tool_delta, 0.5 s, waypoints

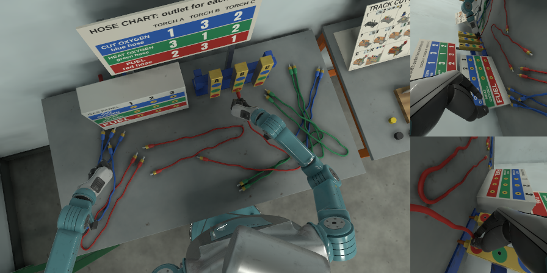R 146 1195 378, 3 67 75, -100 -1 4, 0, tips 14 39 124, 17 51 126, 6 45 62. L -354 1019 89, -44 77 47, -73 0 -69, 9, tips 15 -30 124, 15 -64 125, 6 -44 74. Base. Camera 1274, 0 98 19, 100 0 0

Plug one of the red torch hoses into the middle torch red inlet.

R506495492500499500500t505532484i506468481m500500501 L499499502500500500500t500500500i500500500m500500500 B501500500
